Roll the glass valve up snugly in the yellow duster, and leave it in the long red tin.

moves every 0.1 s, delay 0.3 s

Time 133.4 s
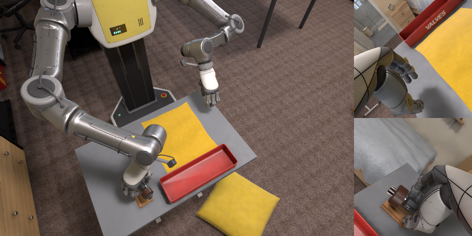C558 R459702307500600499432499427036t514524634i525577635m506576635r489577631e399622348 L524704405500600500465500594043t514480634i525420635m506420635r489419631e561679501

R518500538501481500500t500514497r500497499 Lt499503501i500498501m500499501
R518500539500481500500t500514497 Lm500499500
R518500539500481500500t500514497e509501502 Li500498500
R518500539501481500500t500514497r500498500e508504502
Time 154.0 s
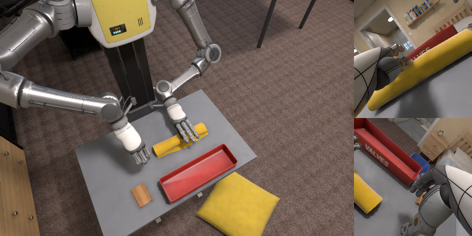C558 R455697338500600500560500420068t512509634i525593635m507593635r489594632e368598349 L496724366527582449461558572039t530395601i529345604m505335610r481343605e532699476

L519499470t499502502
L516499474
L512498481t499503503
L508494490e504493490
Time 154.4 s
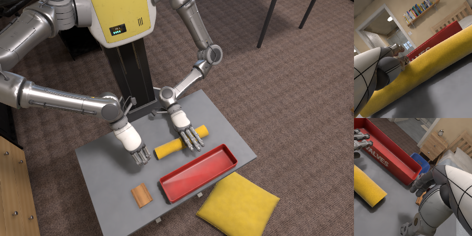C558 R455697338500600500560500420068t512509634i525593635m507593635r489594632e368598349 L502724356527582449461558572037t531394599i529345604m505335610r481343605e533696469

L504487497500500500500t499503504
L503475504504501502500
L504464511509501506500t500499500e516487497
L505458517514501508500t500498498e521482495
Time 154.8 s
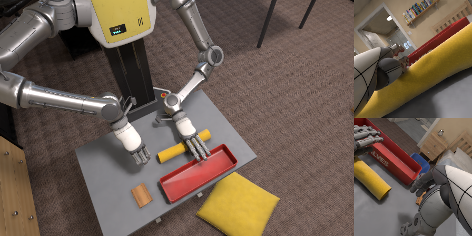C558 R455697338500600500560500420068t512509634i525593635m507593635r489594632e368598349 L507723347527582450461557572039t530396601i529345604m505335610r481343605e534693464

L505456519516502509500e521479491
L505459518516502509500t500499500e518479489
L504466515514502507500t500500499e514481489
L502477511510501505500e509486491
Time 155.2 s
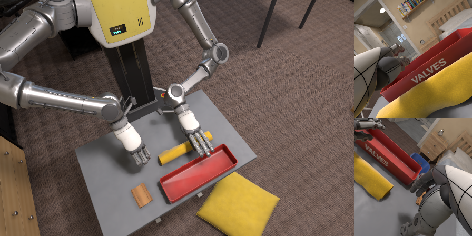C558 R455697338500600500560500420068t512509634i525593635m507593635r489594632e367598349 L508711351521589459458546578040t530397603i529345604m505335610r481343605e540688462

L501488506t500499500
hold
hold
Lt500501501
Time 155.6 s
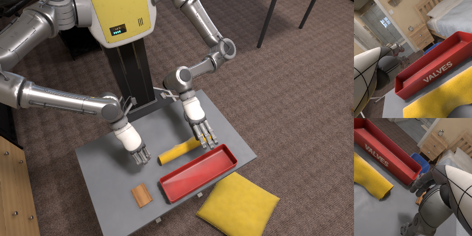C558 R455697338500600500560500420068t512509634i525593635m507593635r489594632e367598349 L510698357510597476457526586040t530397602i529345604m505334610r481343605e546681459

Lt499504504i500502503
Lt494523520i499510511m500507507r500503502
Lt487558533i497525522m501520516r503513512
Lt482592530i497535526m502535522r505520517
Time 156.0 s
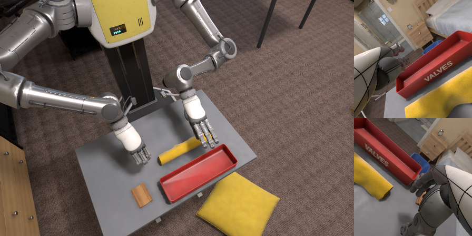C558 R455697338500600500560500420068t512509634i525593635m507593635r489594632e367598349 L510697358510597478457524587039t530396602i529345604m505334610r481343605e546680458

Lt484590512i498526517m502536516r506532520
Lt490560499i499515508m501528510r504523513
Lt496530495i499509504m500518504r503518508
Lm500511502r501512503
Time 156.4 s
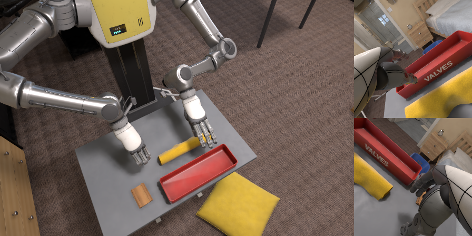C558 R455697338500600500560500420068t512509634i525593635m507593635r489594632e367598349 L510697358510597478457524587070t519448634i526368625m506354626r484355616e546680458

Lm500506500
R502500502500501499500t500501500i500499500r500499500 L501500501t500498500i500506501m500506499r500508501
R506501503499501499500t500505500i500497500m500498500 L503501502501500500500t501494501i500509501m500507500r500508500
R513503504499501499500t500501500i500499500m500499500 L505503504502501501500t501491500i500511500m500509500r500510500
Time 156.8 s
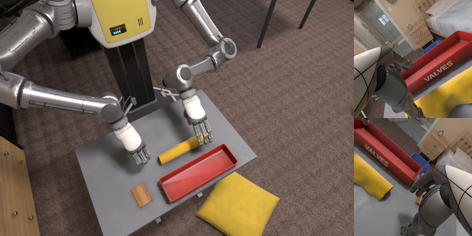C558 R455697338500600500560500420068t512509634i525593635m507593635r489594632e367598349 L510697358510597478457524587103t509509633i525386634m507385636r489382631e546680458

R520505505498502499500t500502500i500498500m500499500 L508506506504501502500t502490500i500510500m500510500r500510500
R526507506497503499500t500499500i500501500 L511508507505500502500t502490500i500510500m500511500r500510500
R530509507497504498500 L513509508505500502500t502490500i500505500m500511500r500506500
R532509508497503498500i500501500 L513509508505501503500t501495500i500504500m500505500r500505500
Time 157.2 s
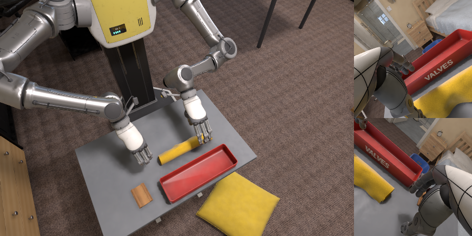C558 R458698339501600500559499419064t512511634i525591635m507592635r489593632e370600348 L511698358510597479457523587092t510504634i525396636m507394635r489394631e547680459

R531509508497503498500 L513510508505501503500t501496500i500503500m500504500r500505500
R527511507497503498500 L511511507505501502500t500496500i500503500m500501500
R520514505498503498500 L508514505503500501500t500499500i500501500r500501500
R513517503 L504516503502500501500t500498500i500501500m500501500r500501500
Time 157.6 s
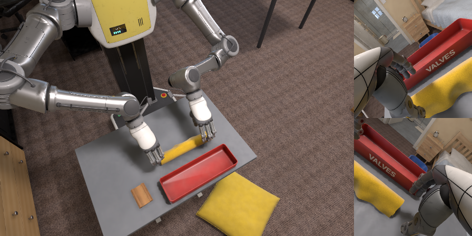C558 R470702340503600496555495417065t512511634i525592635m507592635r489593632e382606347 L516702361506599486457515589070t512492634i525405636m507406635r489403631e549680462

R506519502499500499500 L501520502t500501500
R501520501 L500521502e498505505
R499519501 L500520501
R499517502 L500515501
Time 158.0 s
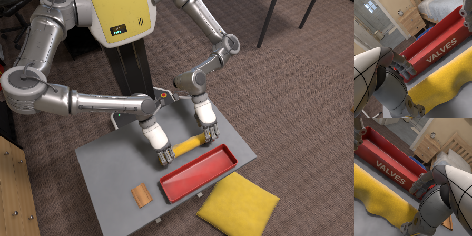C558 R479708342504600493552492415065t512511634i525592635m507592635r489593632e392612347 L519708363504600492457509590066t512490634i525408636m507407635r489407631e550680465

R500511501 L499511501
R499506501 L499506501
hold
hold
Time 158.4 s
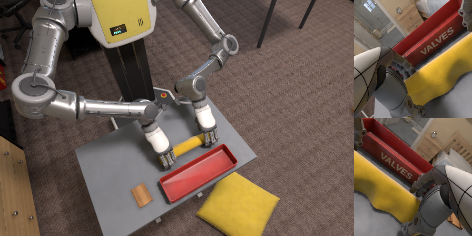C558 R480716342505600493552491415065t512511634i525592635m507592635r489593632e394619347 L520716363504600492457509590065t512490634i525408636m506408635r489408631e549682467

hold
Rt500502500i500496500m500496500r500497500 Lt501496500i500503500m500504500r500504500
Rt501504500i500495500m500495500r500495500 Lt501495500i500505500m500505500r500505500
Ri500495500m500495500 Lt501495500m500505500r500505500
Rt501503500i500495500m500495500r500495500 Lt501495500i500505500m500505500r500505500
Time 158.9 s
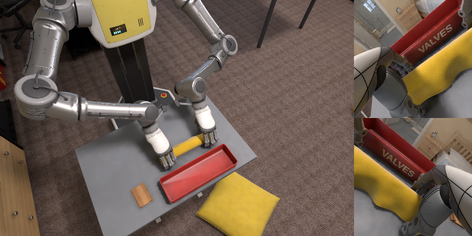C558 R480718342505600493552491415065t512511634i525592635m507592636r489593632e394620347 L520718363504600492457509590065t512490634i525408636m506408635r489408631e549683468

Rt501503500i500495500m500495500r500495500 Li500505500m500505500r500505500
Rt501504500i500495500m500495500r500495500 Lt501496500i500505500m500505500r500505500
Rt501504500i500495500m500495500r500495500 Lt501497500i500505500m500505500r500505500
Rt501504500i500495500m500495500r500495500 Lt501496500i500505500m500505500r500505500
